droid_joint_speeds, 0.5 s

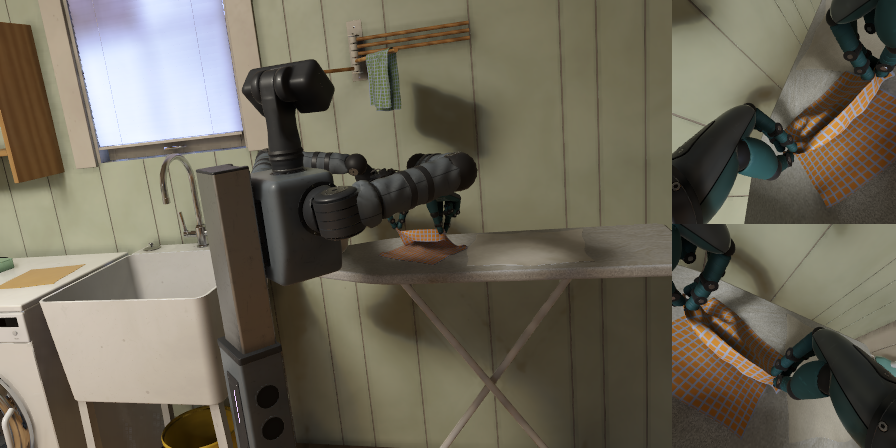R joints 98 11 -96 86 -116 64 -119, 519 79 961, 4 1 -100, 93 37 4, 0, tips 14 39 125, 24 50 126, 7 52 126, -10 43 56, -22 42 51. L joints 116 64 -117 116 66 -61 61, 480 234 959, 1 0 -100, -100 -4 -1, 0, tips 14 -40 123, 25 -50 125, 6 -59 123, -10 -43 56, -22 -42 51. Torso joints 693. Camera -455 -1115 1357, 47 86 -22, 86 -50 -12

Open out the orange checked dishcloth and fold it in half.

[-0.11, 0.13, -0.13, 0.44, -0.25, 0.06, 0.37, 0.99, 0.000, 0.000, 0.000, 0.000, 0.000, 0.000, 0.000, 0.000, 0.000, 0.000, 0.000, 0.000, 0.000, 0.000, 0.000, -0.16, 0.15, -0.10, 0.39, -0.39, -0.02, 0.36, 1.00, 0.000, 0.000, 0.000, 0.000, 0.000, 0.000, 0.000, 0.000, 0.000, 0.000, 0.000, 0.000, 0.000, 0.000, 0.000, 0.002]
